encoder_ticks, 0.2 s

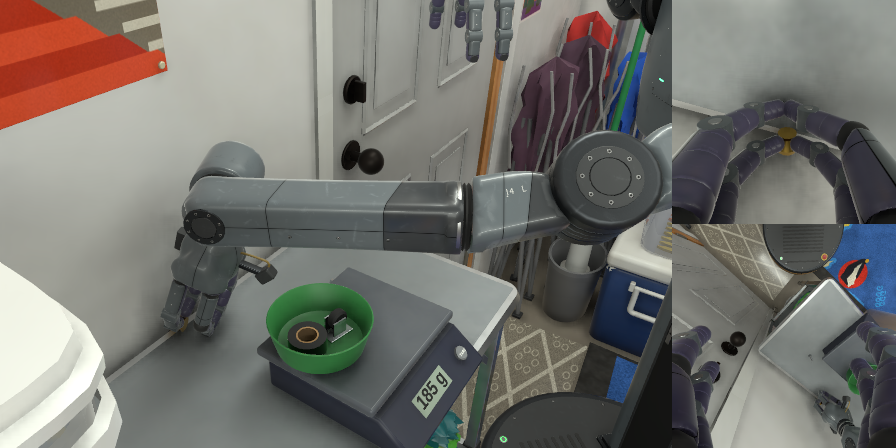R joints -5 138 28 119 -40 80 130, 427 -155 383, 0 0 -100, 0 100 0, 151, tips 22 -87 176, 22 87 176, -22 87 176, -22 -87 176. L joints 69 3 -49 27 -132 69 82, 876 22 25, 28 -13 -95, 42 91 0, 0, tips 22 7 176, 22 -8 175, -22 -8 175, -22 17 175. Torso joints 754. Camera 780 714 636, -14 -82 -55, -99 17 0
1987,3622,2366,3407,1595,2960,3527,151,22,-87,176,22,87,176,-22,87,176,-22,-87,176,2831,2083,1494,2360,548,2838,2981,0,22,7,176,22,-8,175,-22,-8,175,-22,17,175,754

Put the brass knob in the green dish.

1988,3623,2367,3408,1596,2960,3528,151,22,-87,176,22,87,176,-22,87,176,-22,-87,176,2827,2093,1478,2394,542,2885,3035,0,22,0,172,22,1,171,-22,-1,172,-22,9,172,754
